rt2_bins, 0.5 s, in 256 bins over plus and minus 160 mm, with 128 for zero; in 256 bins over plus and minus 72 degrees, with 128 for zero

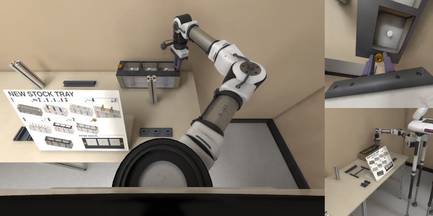R 841 -87 127, 0 0 -100, 91 42 0, 24. Base. Head 0 57. Camera 240 0 609, 54 0 -84, 0 -100 0

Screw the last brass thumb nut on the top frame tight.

0 128 128 128 128 128 30 255 128 128 128 128 128
